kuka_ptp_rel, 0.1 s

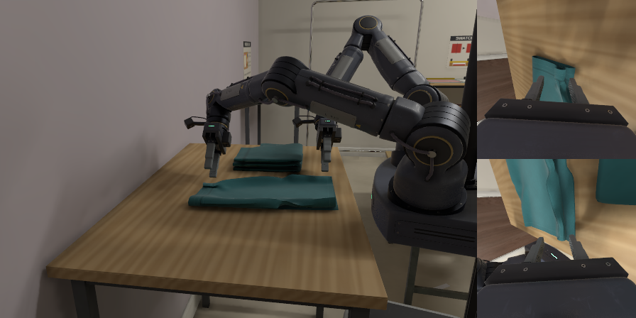R joints 22 40 39 127 4 26 -6, 313 5 55, -17 69 -70, 19 -68 -71, 50. L joints -8 75 24 44 -74 106 46, 602 167 54, -15 66 -74, 16 -72 -68, 50. Torso joints 430. Base. Camera 146 1020 381, 38 -88 -30, -92 -39 -2

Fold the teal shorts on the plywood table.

R: PTP_REL {A1 -0.74, A2 -0.24, A3 -0.15, A4 -0.46, A5 -0.53, A6 0.88, A7 -0.08}
R: GRIP(55.1)
L: PTP_REL {A1 0.27, A2 -0.79, A3 0.28, A4 1.31, A5 0.06, A6 -0.69, A7 -0.44}
L: GRIP(53.9)
